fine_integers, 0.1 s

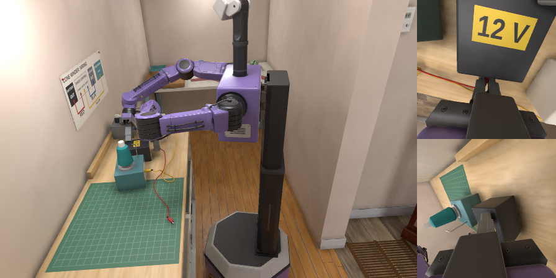R 591 83 102, -14 70 -70, 15 -69 -71, 0. L 458 63 47, 0 0 -100, 36 -93 0, 10. Base. Camera -46 1185 770, 18 -85 -50, -98 -18 -5
59093,8347,10191,-23364,-2435,962,0,45809,6322,4732,30858,5782,-28,1048,0,0,0

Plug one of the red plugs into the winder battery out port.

59019,8413,9486,-23474,-2450,1017,44,45930,6236,4714,30840,5778,-40,47,-1,-1,-3
